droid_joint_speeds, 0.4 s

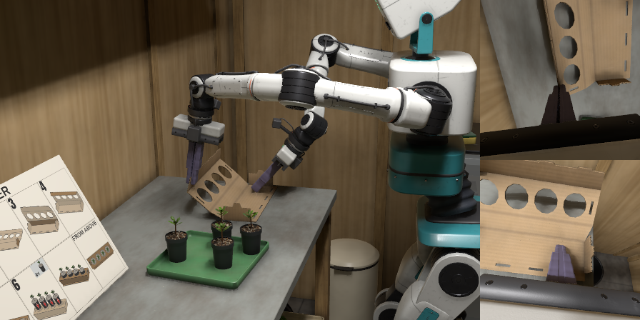R joints 105 2 -124 105 -127 68 -61, 515 8 20, 65 0 -76, -2 -100 -1, 0. L joints 105 23 -113 58 106 -74 -60, 647 207 106, 18 -2 -98, -98 2 -18, 2. Torso joints 344. Base. Camera 98 1765 681, 24 -92 -30, -97 -25 -3

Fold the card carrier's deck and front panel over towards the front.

[0.00, 0.00, 0.00, 0.00, 0.00, 0.00, 0.00, 1.00, -0.04, -0.09, 0.03, -0.20, 0.06, -0.13, -0.11, 0.77, 0.000, 0.000, 0.000, 0.000]
